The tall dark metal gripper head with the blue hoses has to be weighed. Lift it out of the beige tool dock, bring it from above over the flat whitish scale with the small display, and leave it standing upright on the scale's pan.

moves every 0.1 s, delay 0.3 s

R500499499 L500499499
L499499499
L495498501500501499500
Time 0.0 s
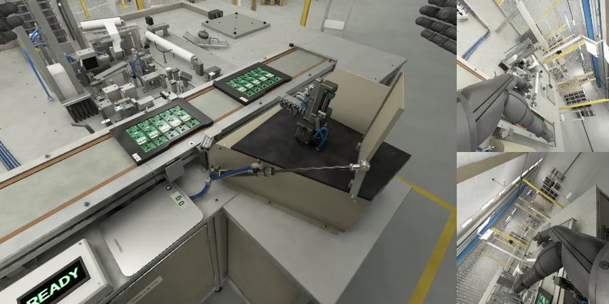C546 R571520338412485546545512589081t513490603i518589604m503589605r489590602l476588586e621581252 L442511324562498579571460443080t513510603i518411604m503411605r489410602l476412586e374529238

L490496505500503498500
L483494511500505497500e495526510
L479492518500509497500e494534515
L478492524500513496500e496542525
Re500500500 L483493531502518497500e500549539
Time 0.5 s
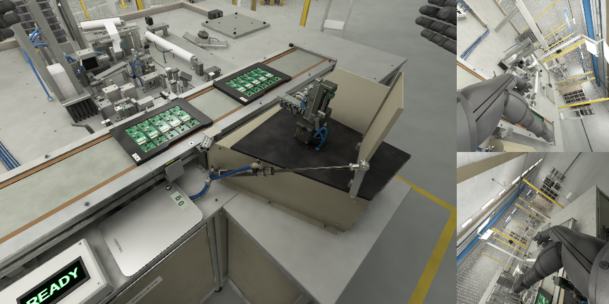C546 R571520338412485546544512589081t513490603i518589604m503589605r489590602l476588586e621581253 L439510326564497577569458441080t513510603i518411604m503411605r489410602l476412586e373534241

L493494539505524498500e507551553
R500500499 L511494547508529501500
L534494554512534505500e527537578
L561495557517536510500e541524588
L589501556521537517500e552509588
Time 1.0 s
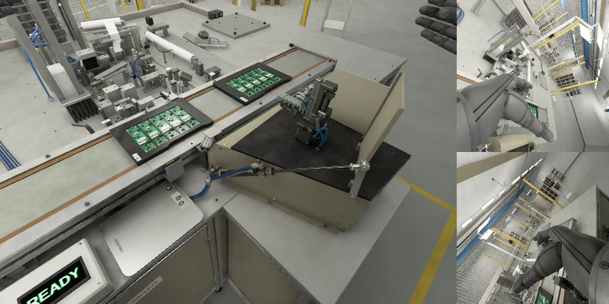C546 R571520338412485546545512589081t513490603i518589604m503589605r489590602l476588586e622581253 L434507340583492555548459423080t513510603i518411604m503410605r489410602l476412586e374554258

L615512551523536524500e564497586
L634526542526534531500e572486578
L645541529529532536500e579482568
L644552515531530540500e581480555
L635559501532528540500e579477543
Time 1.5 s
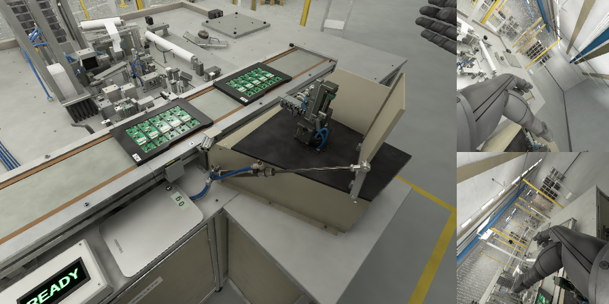C546 R571520338412485546545512589081t513490603i518589604m503589605r489590602l476588586e622581252 L472511362599510504505491401080t513510603i518411604m503410605r489410602l476412586e397558294

L618560491532526538500e575476531
L598555486531524535500e567477521
L577547485528520530500e557480513
L556537487523516524500e545485507
L536526490517511516500e531488504
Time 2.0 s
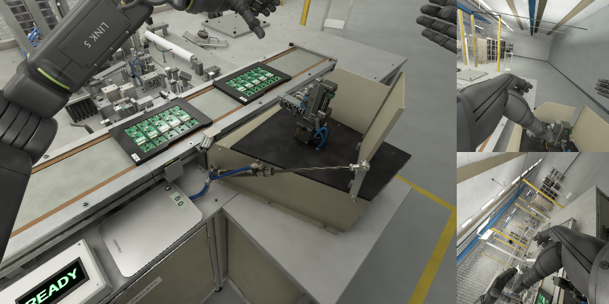C546 R571520338412485546545512589081t513490603i518589604m503589605r489590602l476588586e621581251 L526536363574565483458524413080t513510603i518411604m503410605r489410602l476412586e429549312

L519515493510507509500e519495502
L507507496505503504500e509498501
hold
hold
hold
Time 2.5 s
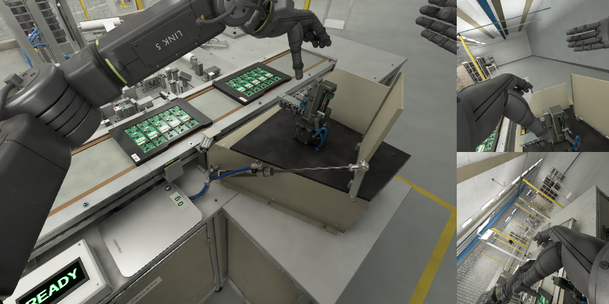C546 R571520338412485546544512589081t513490603i518589604m503589605r489590602l476588586e621580252 L542547360554584489438531428080t513510603i518411604m503410605r489410602l476412586e441544314

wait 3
L497498498
hold
hold
L498499498
hold
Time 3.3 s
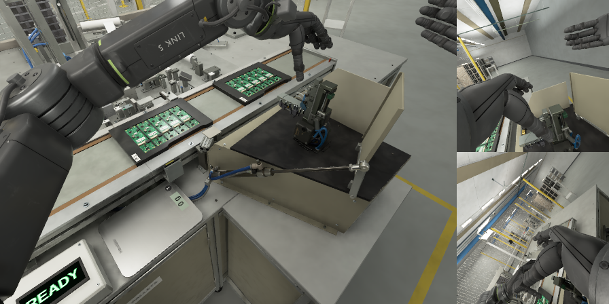C546 R571520338412485546544512589081t513490603i518589604m503589605r489590602l476588586e621581252 L542548360553584490438531428080t513510603i518411604m503410605r489410602l476412586e441544314

hold
L501508500498501502500t500499500i500501500m500502500r500502500l500501501
L505516502495502503500t500493501i500507501m500507500r500507500l500505503
L508523503492503505500t500489501i500512501m500512500r500512500l500509504
L510526502491503506500t500490501i500509501m500512500r500512500l500509504
L511528500491503506500t500488500i500510500m500512500r500512500l501508503
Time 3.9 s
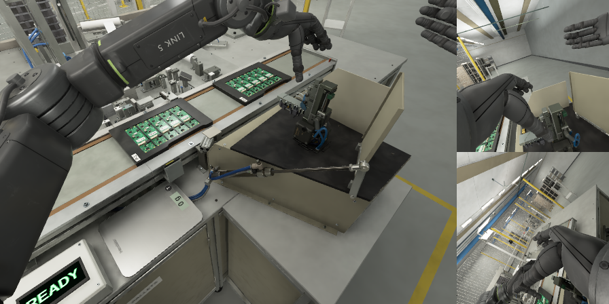C546 R571520338412485546544512589081t513490603i518589604m503589605r489590602l476588586e621581252 L542549360552585489437529428080t513510603i518412605m503411605r490411602l476413586e441544314

L511528497492502505500t500497500i500501500m500501500r500506500
L510526494t500489500i500506500m500502500r500505500l500505501
L509525492t500498500i500501500m500502500r500502500l500505501
L508522492t500495500i500504500m500505500r500503500
L507518492i500504500m500505500
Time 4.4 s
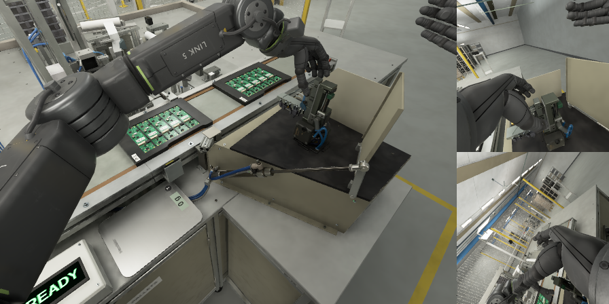C546 R571520338412485546544512589081t513490603i518589604m503589605r489590602l476588586e621581251 L547562360545586475432514428058t513495605i518425606m503424605r490427602l477425591e450548314

L504511494t500490499i500505500m500502500
Lt501476496i500512499m500505499
Lt500498500i500501500m500501500
Lt500502501i500501500m500502500r500503500l500502500
Li500503500m500504500r500505500l500504500
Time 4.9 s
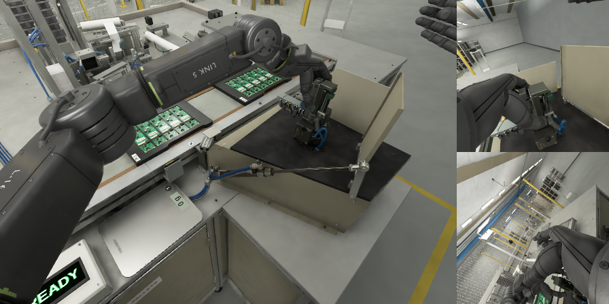C546 R571520338412485546544512589081t513490603i518589604m503589605r489590602l476588586e621581252 L550569357544586475432514428039t513483604i518433605m503430605r490430602l477428592e451551314

Li500505500m500505500r500505500l500504500
Li500505500m500505500r500505500l500504500
Li500505500m500505500r500505500l500504500
Li500505500m500505500r500505500l500504500
Li500505500m500505500r500505500l500504500
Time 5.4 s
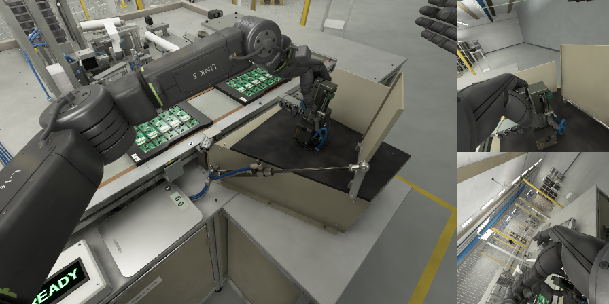C546 R571520338412485546544512589081t513490603i518589604m503589605r489590602l476588586e621581252 L550569357544586475432514428035t513485605i518438605m503436605r490435602l477433592e451551314

Li500505500m500505500r500505500l500504500
Li500501500m500505500r500505500l500504500
Lm500505500r500505500l500504500
Lm500505500r500505500l500505500
Lm500505500r500501500l500505500
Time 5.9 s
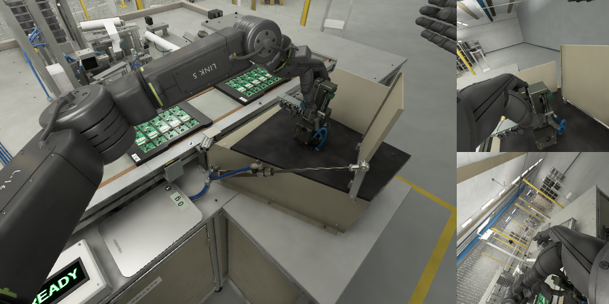C546 R571520338412485546544512589081t513490603i518589604m503589605r489590602l476588586e621581251 L550569357544586475432514428029t513485605i518443606m504443605r490443602l477439592e451551314

Lm500505500l500505500
L499500498m500505500r500500499l500500499
Lt500496500i500502500m500500499r500501499l500501500
Lt500487498i500506499m500502499r500502499l500501500
Lt502476493i500512496m500504497l500501500
Lt503467486i499518493m500508496r500504499l500502500
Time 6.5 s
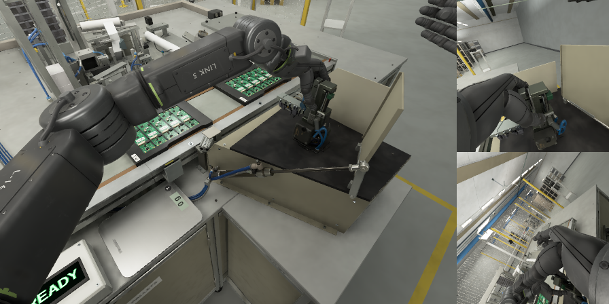C546 R571521338412485546544512589081t513490603i518589604m503589605r489590602l476588586e621581251 L550569357544586475432514428026t513485605i518443606m504450606r490444602l477444592e451551314

Lt503467486i499518493m500509496r500505499l500503499
L498499499500500500500t504467486i499520493m500510496
Li500521492l501504499
Lt504468486r501505499l501503500
hold
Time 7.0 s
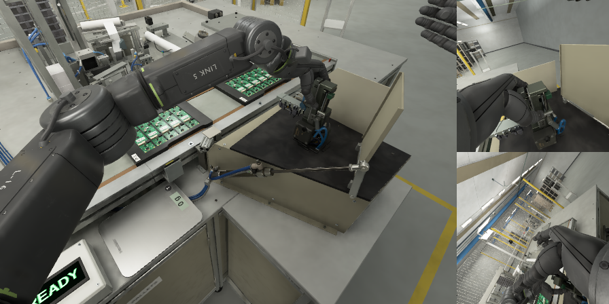C546 R571520338412485546544512589081t513490603i518589604m503589605r489590602l476588586e621581252 L550569357544586475432514428017t513478604i517444605m503451604r489445602l476444592e451552314

hold
R498497498 L498497499
R498493498e499495501 L498492499e502493500
R498486498e499488501 L498485499e502486500
R498478498e499480501 L498476498e502478500
R498471497e500474502 L498467497e502472500
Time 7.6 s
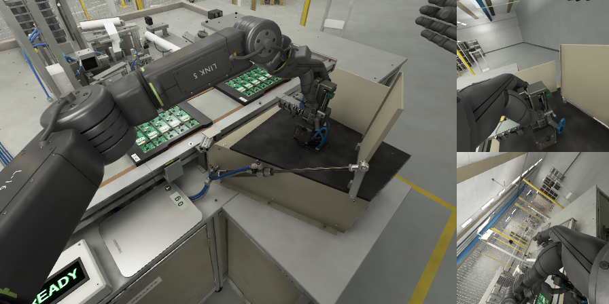C546 R571520338412485546544512589081t513490603i518589604m503589605r489590602l476588586e621580252 L550569357544586475432514428017t513479604i519445605m503452605r490447602l476445592e451551314

R498466496e501470503 L498462497e503469500
R498468497e501471503 L497460498e503468500
R499472498e500474502 L497465498e503471500
R499474498e499475501 L497469499e503473500
R499472498e499474501 L498469498e503473500
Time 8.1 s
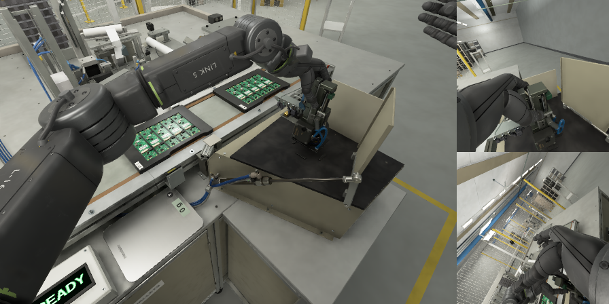C546 R571519337412485546544512589081t513490603i518589604m503589605r489590602l476588586e621579252 L550568357544586475432514428017t512479604i519445605m503453604r490448602l476445592e451550314

R498472498e499473500 L498469498t505467485m501506497r500503499l502503499e503472500
R498471497e500472501 L498467497e503471500
R498472497e500474501 L497469498e503473500
R498473497e500474501 L497469498i498521492l500501500e503473500
R498474498e499475501 L497471498e503474500
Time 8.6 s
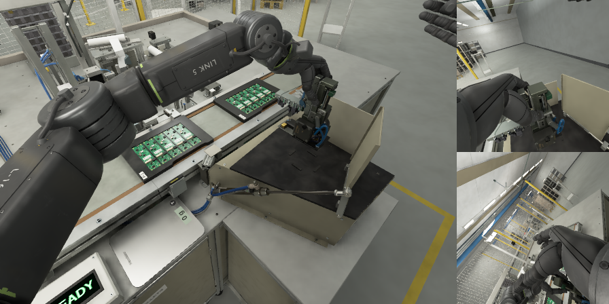C546 R571519337412485546544512589081t513490603i518589604m503589605r489590602l476588586e621579252 L550567357544586475432514428017t513479604i519445605m503453604r490448602l477446591e451550314

R498473498e499474501 L498471498e503473500
R498474497e499476500 L498472498e503474500
R498479497e498479498 L498476498e502476500
R498487497 L497483498
L497490498
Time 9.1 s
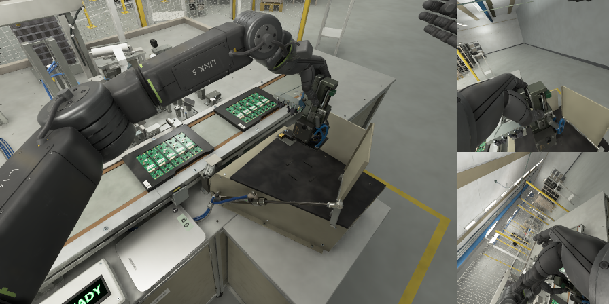C546 R571519337412485546544512589081t513490603i518589604m503589605r489590602l476588586e621581252 L550567357544586475432514428017t513478604i517444606m503453604r490449602l477446592e451552314

hold
L498495498
hold
hold
hold
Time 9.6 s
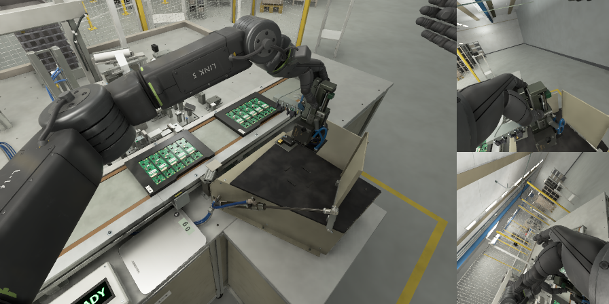C546 R571520337412485546544512589081t513490603i518589604m503589605r489590602l476588586e621581251 L550569357544586475432514428017t513478604i517444606m503453604r490449602l477446592e451551314

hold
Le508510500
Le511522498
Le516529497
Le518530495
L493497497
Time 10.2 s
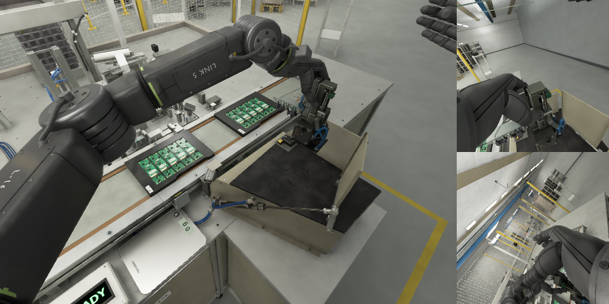C546 R571520337412485546544512589081t513490603i518589604m503589605r489590602l476588586e621581251 L550568357544586475432514428017t513478604i517444606m503453604r490449602l477446592e452554314

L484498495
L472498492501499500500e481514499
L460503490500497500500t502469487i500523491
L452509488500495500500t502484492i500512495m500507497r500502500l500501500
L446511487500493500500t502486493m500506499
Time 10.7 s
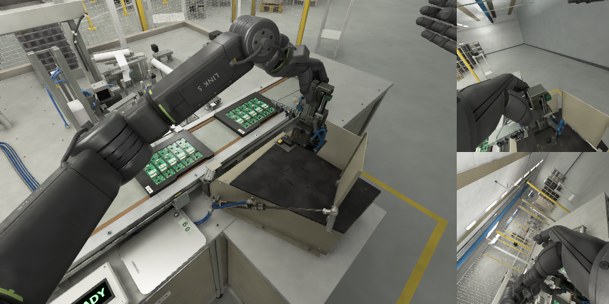C546 R571521337412485546544512589081t513490603i518589604m503589605r489590602l476588586e620581251 L547568356544586475432514428000t515466601i517455603m503453605r490449601l477447592e452564313

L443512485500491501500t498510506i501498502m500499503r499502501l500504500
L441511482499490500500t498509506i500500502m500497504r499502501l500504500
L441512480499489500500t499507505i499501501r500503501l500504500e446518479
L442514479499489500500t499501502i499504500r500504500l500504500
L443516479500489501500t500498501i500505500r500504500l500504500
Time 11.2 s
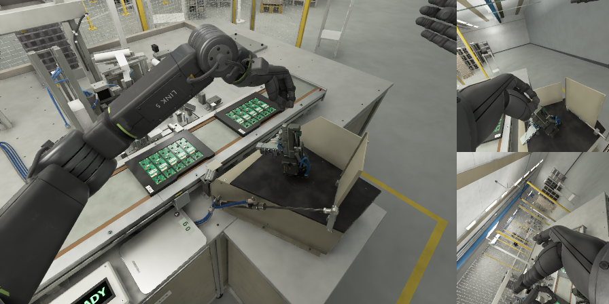C546 R571520338412485546544512589081t513490603i518589604m503589605r489590602l476588586e621581251 L530571353547586480438515423000t514459599i518453604m503462602r490452601l477448591e436571310

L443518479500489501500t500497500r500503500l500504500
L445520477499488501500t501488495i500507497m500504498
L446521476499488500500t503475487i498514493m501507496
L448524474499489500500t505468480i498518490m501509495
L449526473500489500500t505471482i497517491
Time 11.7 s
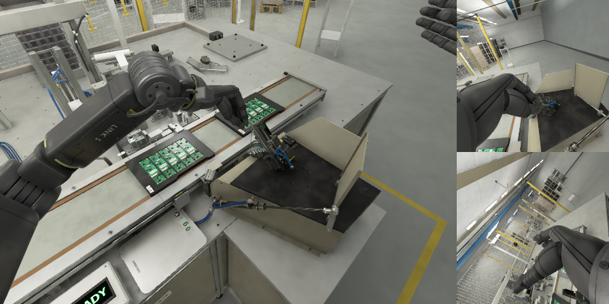C546 R571521338412485546544512589081t513490603i518589604m503589605r489590602l476588586e621581252 L506577346550586489453516413000t513466605i518456606m503458605r489457602l477455592e412578300

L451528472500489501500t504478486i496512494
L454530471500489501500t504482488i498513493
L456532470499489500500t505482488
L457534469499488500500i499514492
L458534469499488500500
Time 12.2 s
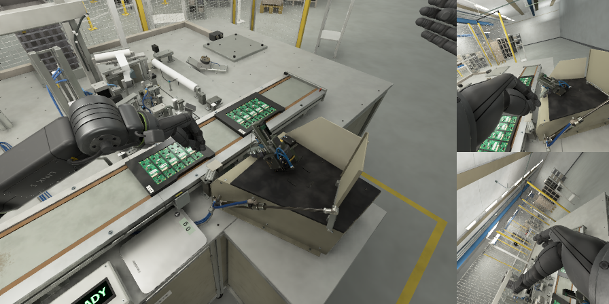C546 R571521338412485546544512589081t513490603i518589604m503589605r489590602l476588586e621581252 L482588335551586499470517406000t512453599i517460604m503460604r490458602l477456592e388578276

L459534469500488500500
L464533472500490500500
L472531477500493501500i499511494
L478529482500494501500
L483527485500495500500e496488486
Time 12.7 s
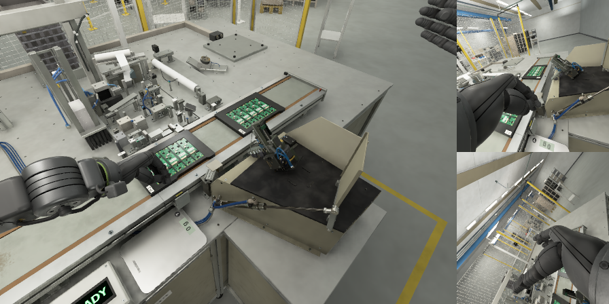C546 R571521338412485546544512589081t513490603i518589604m503589605r489590602l476588586e621581252 L465600325551585508487517402000t511452599i517463602m503460604r490458602l477456592e376569257

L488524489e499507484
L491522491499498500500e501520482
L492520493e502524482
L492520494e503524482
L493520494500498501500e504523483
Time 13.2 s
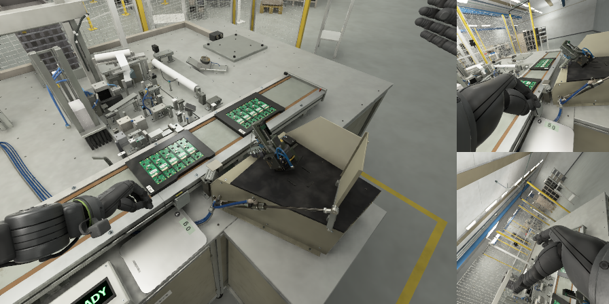C546 R571521338412485546544512589081t513490603i518589604m503589605r489590602l476588586e621581252 L456614317551585513496518402000t511452599i517463602m503460604r490458602l477456592e373562246

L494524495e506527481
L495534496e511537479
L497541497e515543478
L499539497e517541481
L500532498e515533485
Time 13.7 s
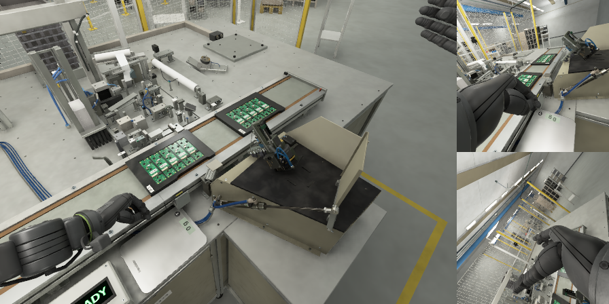C546 R571520338412485546544512589081t513490603i518589604m503589605r489590602l476588586e621581252 L453623315550586514498517401000t511452599i517463602m503460604r490458602l477456592e375573238

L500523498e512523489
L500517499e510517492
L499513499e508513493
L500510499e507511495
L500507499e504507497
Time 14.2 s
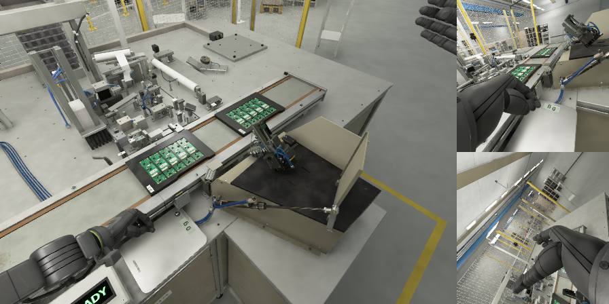C546 R571520338412485546544512589081t513490603i518589604m503589605r489590602l476588586e621581252 L452637315550586514498517401000t511452599i517463602m503460604r490458602l477456592e380585232

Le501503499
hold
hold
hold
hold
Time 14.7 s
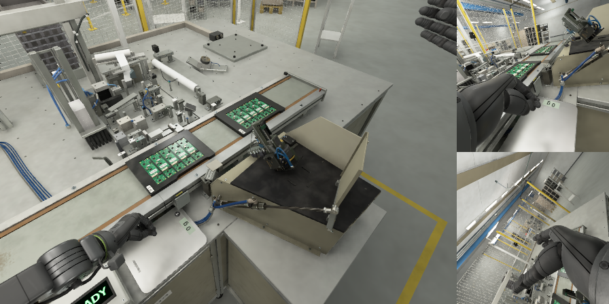C546 R571520338412485546544512589081t513490603i518589604m503589605r489590602l476588586e621581252 L452641315550586514498517401000t511452599i517463602m503460604r490458602l477456592e383590230

hold
L500499499
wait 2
L500490503e500500501
L499479507e499498503
L500464514500501499500t504490494i499506497m501504497r500499500l500499500e497497509
L503455521500502499500t502504502i500497501m500498499r500497500l500497500e494493521
L511450529499505498500t502519505i501487503m500492500r500493500l500493500e494492538
L519451536498507497500t502516506i501489504m500494501r500496500l500496500
